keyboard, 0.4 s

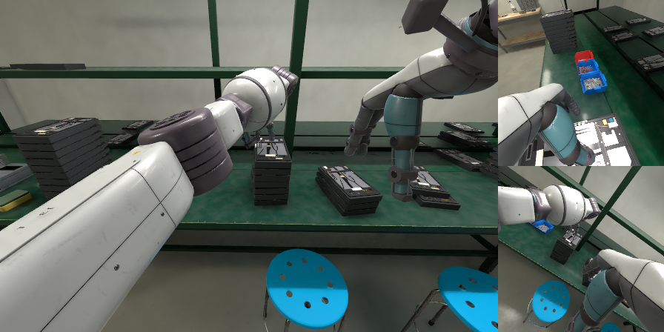R 205 151 294, 0 100 0, 2 0 100, 119, tips 21 -13 152, 30 130 154, 6 130 155. L 42 294 773, 25 91 34, 95 -30 9, 53, tips 21 -8 153, 21 -108 155, 9 -54 93. Camera 507, 0 47 88, 100 0 0

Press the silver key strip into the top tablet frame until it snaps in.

L> d4 r2 j2
